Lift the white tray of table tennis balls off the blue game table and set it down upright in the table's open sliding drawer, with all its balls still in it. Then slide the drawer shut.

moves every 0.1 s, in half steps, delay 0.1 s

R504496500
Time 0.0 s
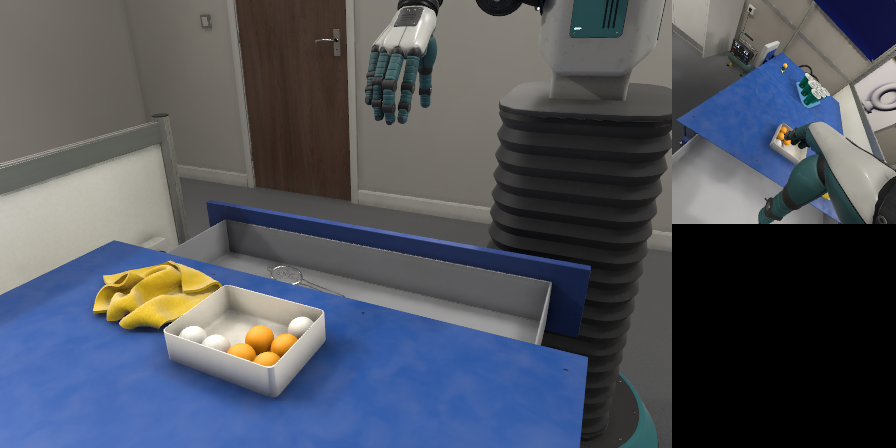C524 R526534433500600500453500412096t515488623i521606624m504606625r487607622l472604602e529431515

R502496500
R500496500
R496494498498500500500
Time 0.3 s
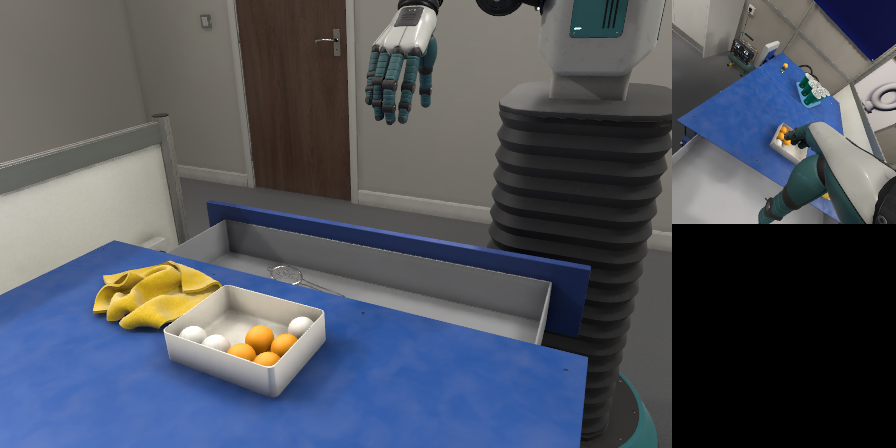C524 R526534433500600500453500412096t515488623i521606624m504606625r487607622l472604602e529431515

R490490499496500500500
R484486497494500500500
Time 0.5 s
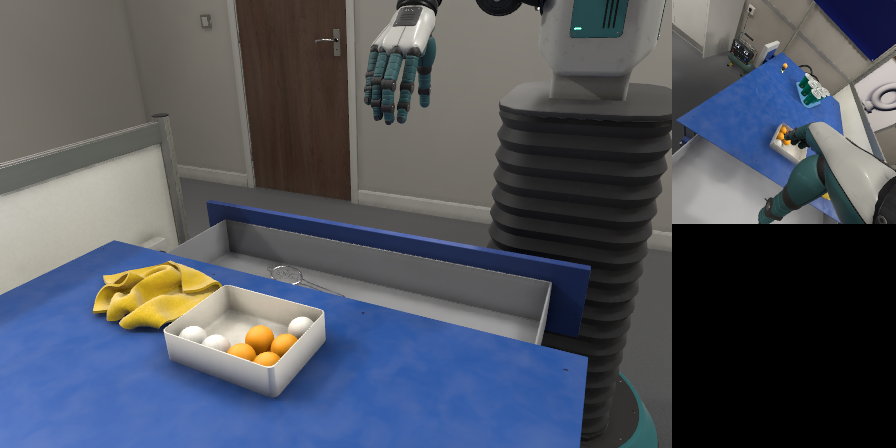C524 R525533433501600499453499412096t515488623i521606624m504606625r487607622l472604602e528432517

R478482498494500500500
R474480496492500501500
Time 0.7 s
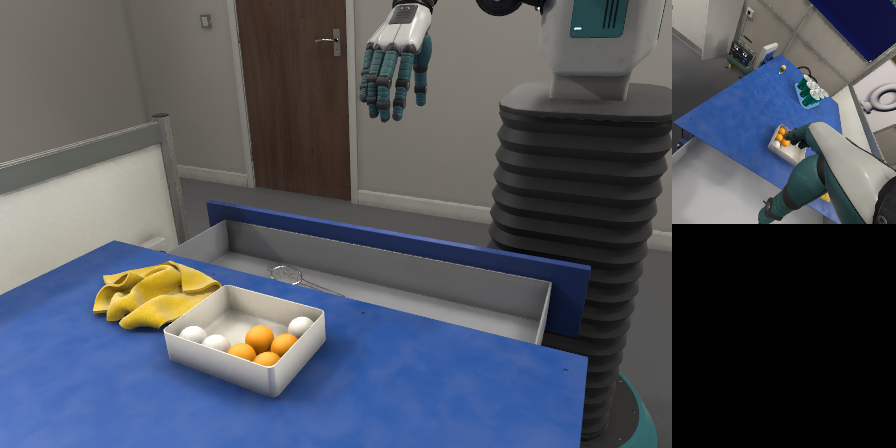C524 R523533433501600498453498412096t515488623i521606624m504606625r487607622l472604602e527433518

R470480498490500501500
R464480499490502501500
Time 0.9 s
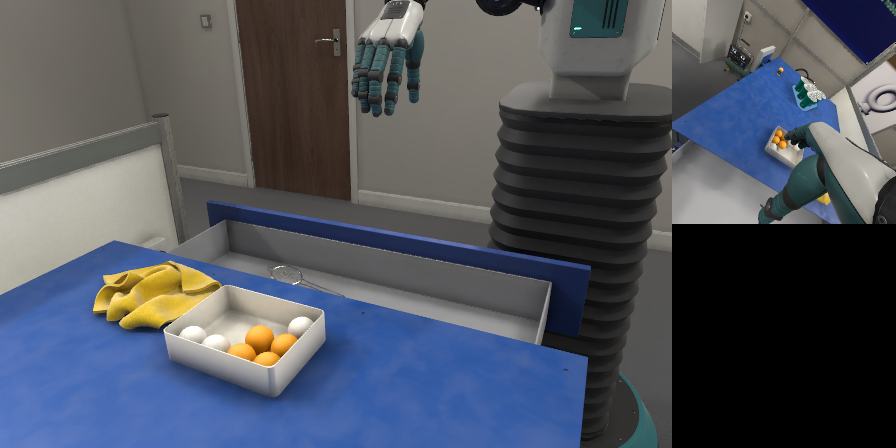C524 R520531432500600495453496412096t515488623i521606624m504606625r487607622l472604602e525435521

R458480501490502499500
R454478501488502499500
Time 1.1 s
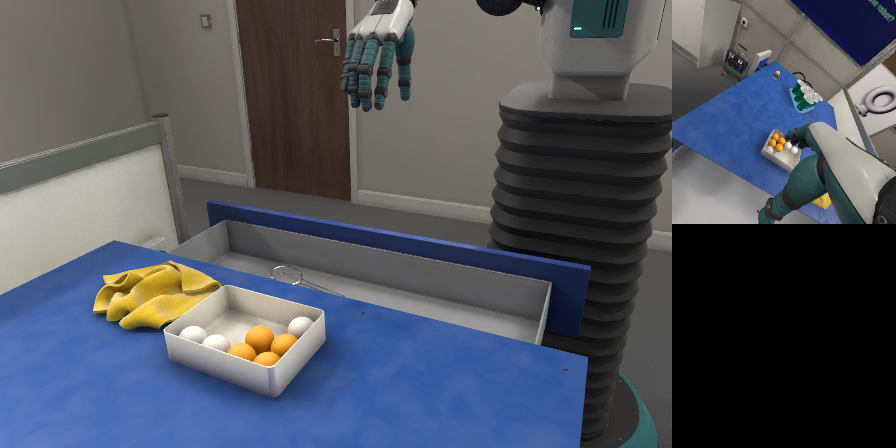C524 R517529432500600491453493412096t515488623i521606624m504606625r487607622l472604602e522438525

R450480503486502501500
R446482508486502501500
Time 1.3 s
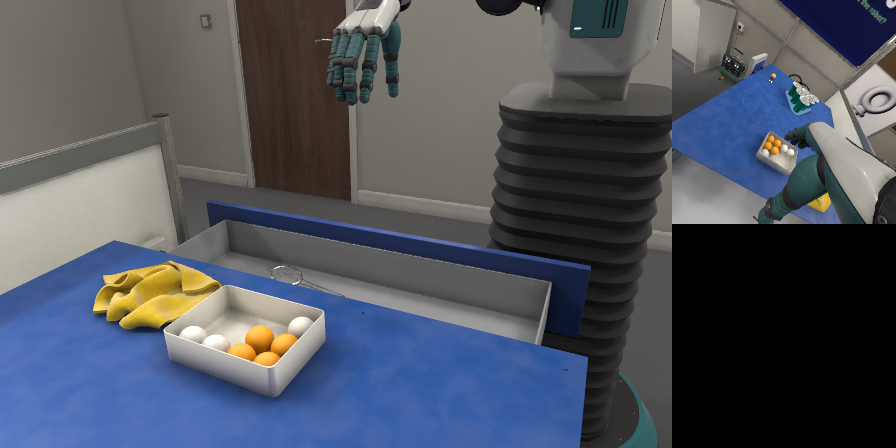C524 R512527432501599487452489413096t515488623i521606624m504606625r487607622l472604602e519441530

R445484510486502501500
R443488514486502499500
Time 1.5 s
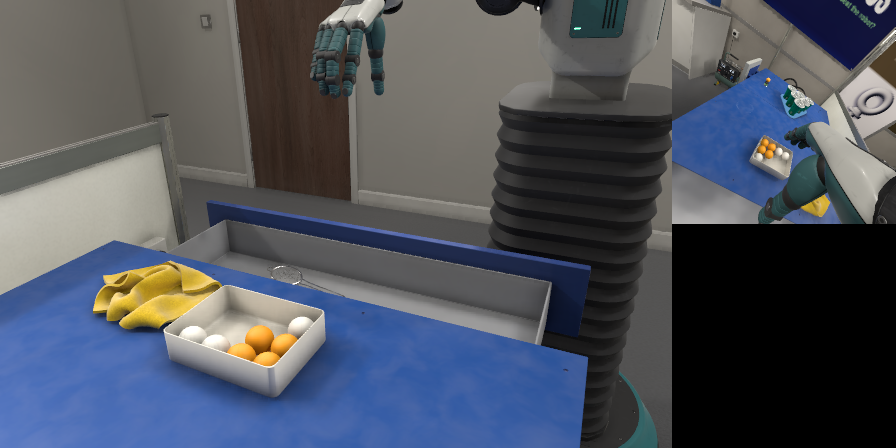C524 R506526433501598482452485414096t515488623i521606624m504606625r487607622l472604602e516447536

R441494516486502499500
R439500518486504499500
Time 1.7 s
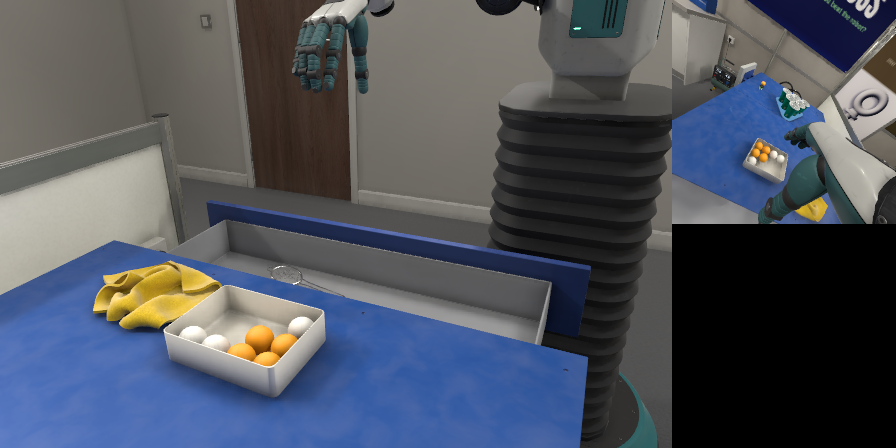C524 R500524434501597477451481415096t515488623i521606624m504606625r487607622l472604602e513454542

R439506520488504499500
R443514522488504499500
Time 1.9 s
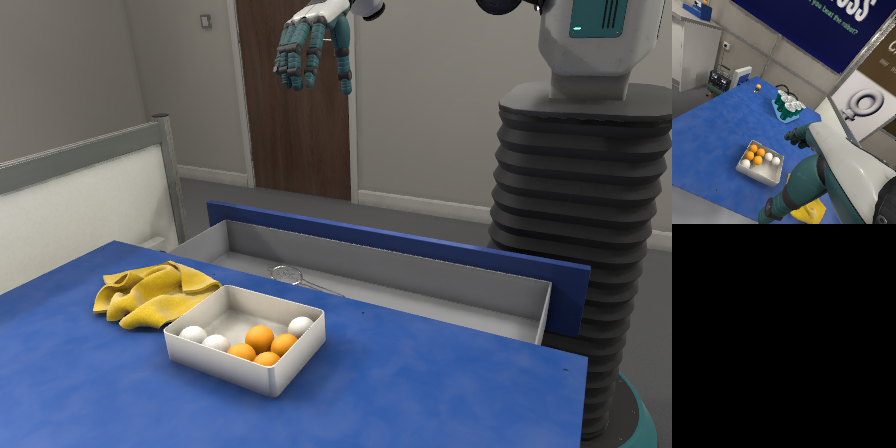C524 R492525436501596471450476417096t515488623i521606624m504606625r487607622l472604602e510466550

R445520522486504499500
R449528522486504499500
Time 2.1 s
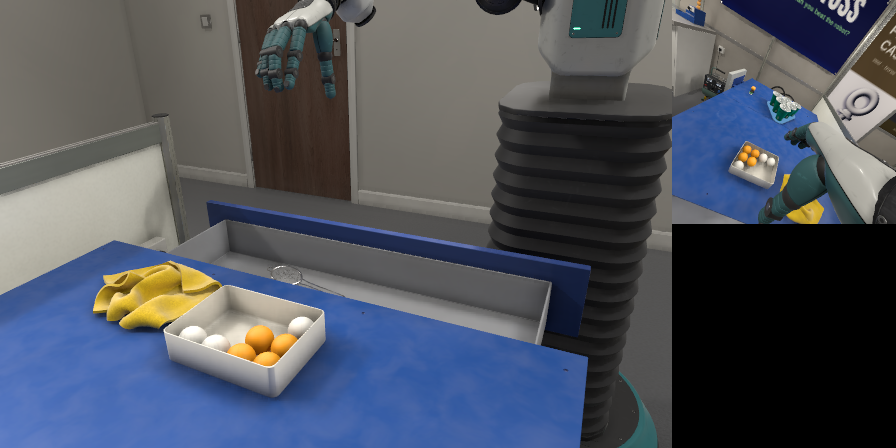C524 R487526438502595468449474418096t515488623i521606624m504606625r487607622l472604602e509471552

R453536521488502497500
R461542519490502497500
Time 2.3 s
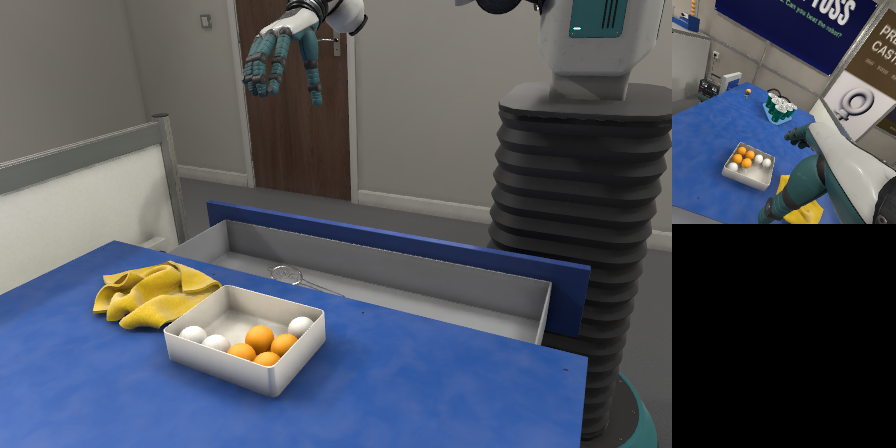C524 R481529440502593463448470420096t515488623i521606624m504606625r487607622l472604602e508482556

R467546514490502497500
R473552512490502497500e515604511
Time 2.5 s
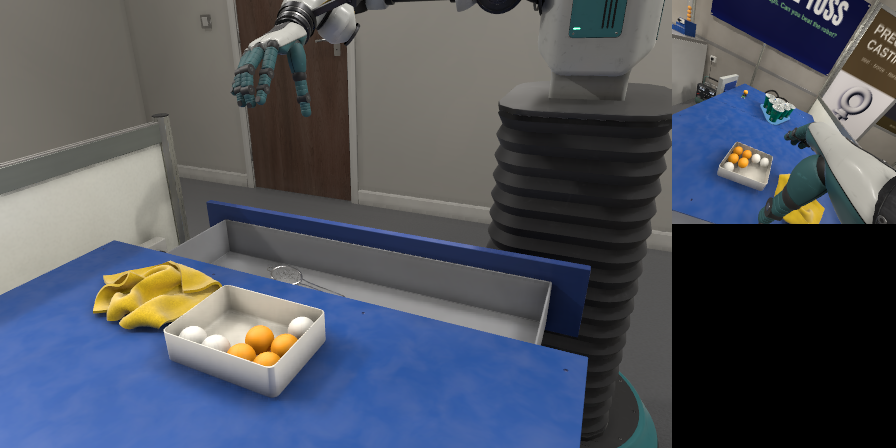C524 R477533442503592460447468422096t515488623i521606624m504606625r487607622l472604602e509493559

R479558510490502495500
R488562505490502495500
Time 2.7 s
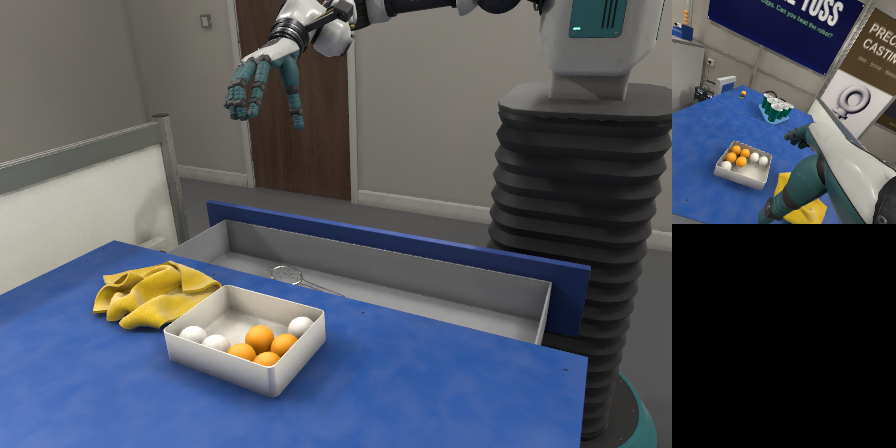C524 R473540443504590456445465424096t515488623i521606624m504606625r487607622l472604602e511508560

R494560500490500495500
R502562496492498495500
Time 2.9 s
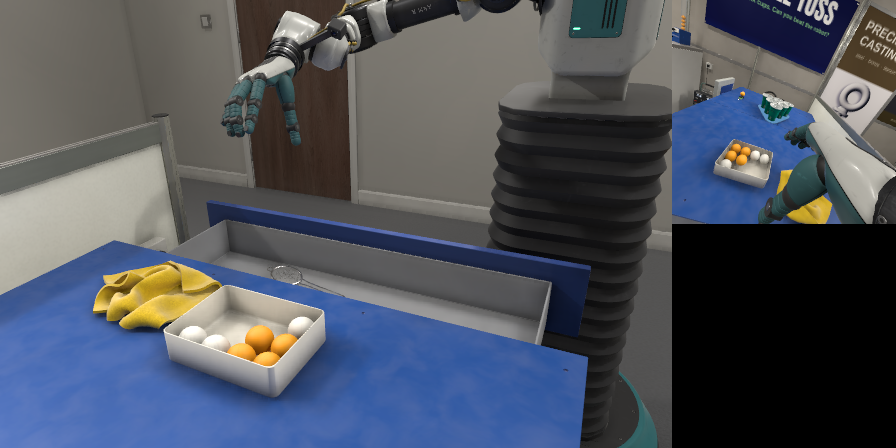C524 R472547444506588452444463425096t515488623i521606624m504606625r487607622l472604602e514518559

R505560492492498495500
R511560487492498495500
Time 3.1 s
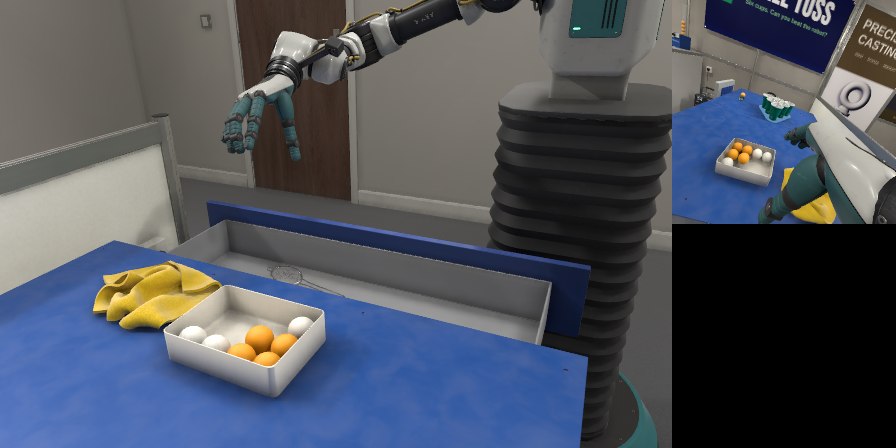C524 R472552443508586450444463426096t515488623i521606624m504606625r487607622l472604602e515522559

R517556485492498495500
R521552483494498496500
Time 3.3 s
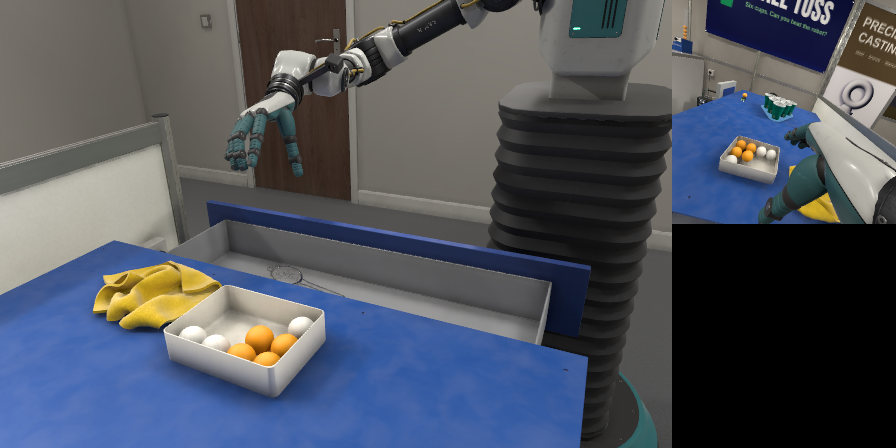C524 R473558442510585448444462427096t515488623i521606624m504606625r487607622l472604602e519531557

R523548480494498496500
R523542480494498496500
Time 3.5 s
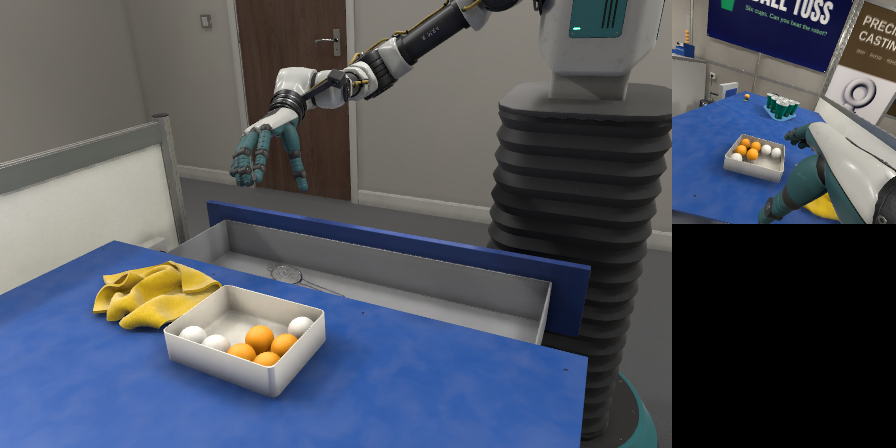C524 R475565440512583446444460427096t515488623i521606624m504606625r487607622l472604602e524541553

R525538480494498496500
R523532482496498496500
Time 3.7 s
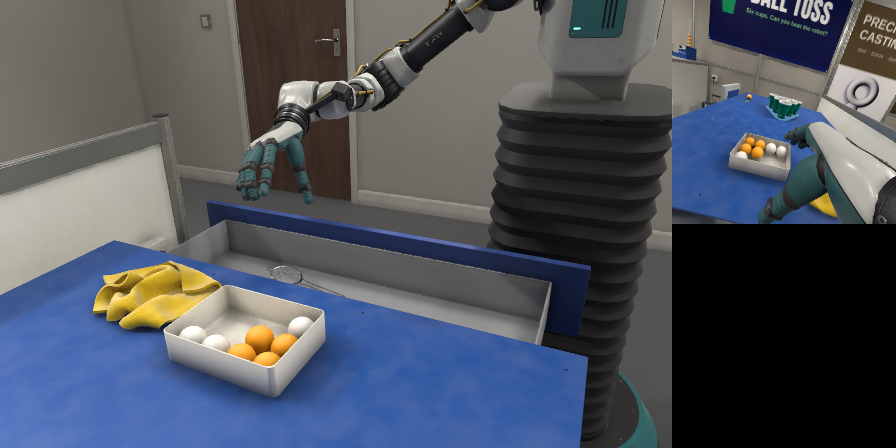C524 R477570437514581444444460428096t515488623i521606624m504606625r487607622l472604602e527545550

R521526485496498496500
R519520487496498498500
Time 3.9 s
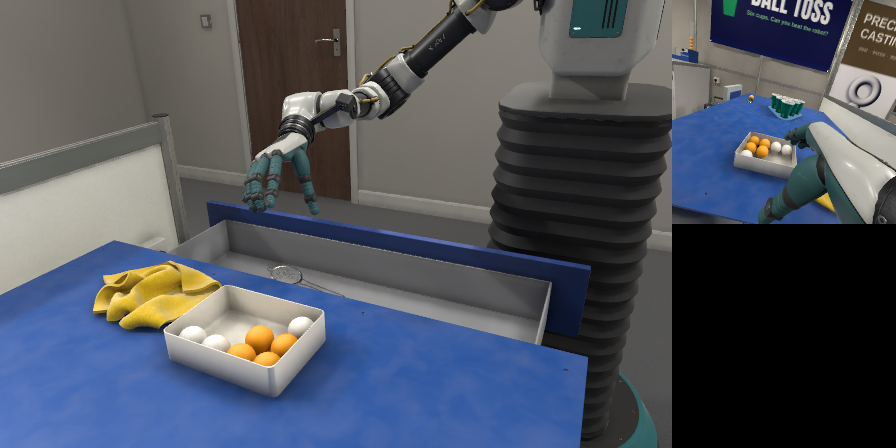C524 R480573436516580443444459428096t515488623i521606624m504606625r487607622l472604602e529548548

R517516489
R513510491498498500500
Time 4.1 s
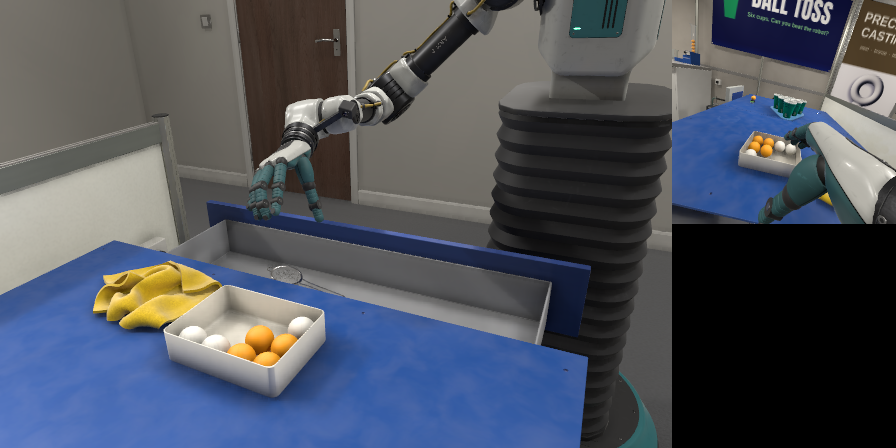C524 R481575435516580442444459428096t515488623i521606624m504606625r487607622l472604602e530550548

hold
hold
